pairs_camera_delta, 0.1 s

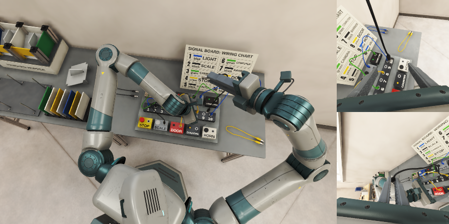R 149 -113 628, -55 -45 71, 46 54 70, 12. L 165 9 960, 56 15 82, 25 91 -33, 100. Base. Camera 1157, 0 -35 -94

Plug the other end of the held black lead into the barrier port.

R: position x=+0 y=+0 z=+0 grip=-12 | L: grip=+1 | base forward=+0 left=+0 turn_left=+0.0
